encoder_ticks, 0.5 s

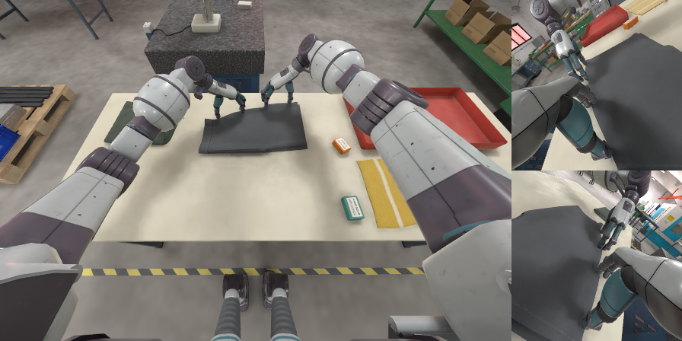R joints 91 16 -69 34 104 -77 -89, 891 -111 32, 1 1 -100, -12 99 1, 100, tips 21 -3 153, 30 118 155, 6 118 154. L joints 68 27 -41 73 73 -72 -48, 820 126 27, 1 -1 -100, -33 94 -1, 100, tips 21 3 153, 30 -118 155, 6 -118 154. Torso joints 486. Base. Head 0 62. Camera 176 0 631, 47 0 -88, 0 -100 0
3081,2234,1266,2440,3236,1169,1041,100,21,-3,153,30,118,155,6,118,154,2823,2357,1584,2881,2876,1234,1503,100,21,3,153,30,-118,155,6,-118,154,486,0,0,2048,2048,2754

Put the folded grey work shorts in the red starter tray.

3078,2306,1249,2596,3242,1188,1143,84,21,5,153,30,110,154,6,110,154,2845,2352,1584,2872,2897,1199,1479,82,21,-7,153,30,-110,155,6,-110,154,487,0,0,2048,2047,2753
